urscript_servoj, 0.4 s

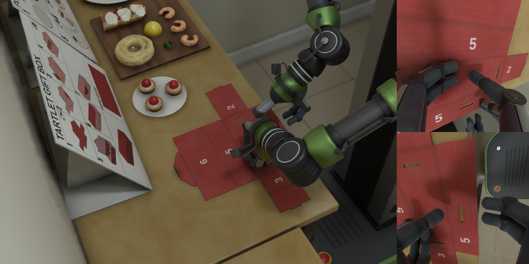R joints -74 -20 85 -60 -65 -76, 257 -33 14, 24 -1 -97, -97 4 -24, 48, tips 0 -34 129, 12 32 131, -12 32 131. L joints -8 -7 68 76 -75 60, 352 9 24, 3 -50 -86, -6 -86 50, 16, tips 0 17 145, 12 -16 147, -12 -16 146. Torso joints 816. Base. Camera 723 640 1014, -23 -58 -78, -90 44 -7
servoj([-1.2979, -0.3484, 1.4804, -1.0503, -1.1396, -1.3259]) # right
rq_move(157) # right
set_thumb([0.000, -0.034, 0.129]) # right
set_index([0.012, 0.032, 0.131]) # right
set_middle([-0.012, 0.032, 0.131]) # right
servoj([-0.1400, -0.1226, 1.1849, 1.3181, -1.3011, 1.0558]) # left
rq_move(223) # left
set_thumb([0.000, 0.017, 0.145]) # left
set_index([0.012, -0.016, 0.147]) # left
set_middle([-0.012, -0.016, 0.146]) # left
set_torso([0.816])
set_base([0.000, 0.000, 0.0000])

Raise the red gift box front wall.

servoj([-1.3107, -0.3046, 1.3613, -1.1548, -1.1313, -1.2175]) # right
set_thumb([0.000, -0.034, 0.130]) # right
servoj([-0.1385, -0.1215, 1.1578, 1.3206, -1.2977, 1.0354]) # left
rq_move(184) # left
set_thumb([0.000, 0.018, 0.145]) # left
set_middle([-0.012, -0.053, 0.151]) # left
set_base([0.000, 0.000, -0.0002])
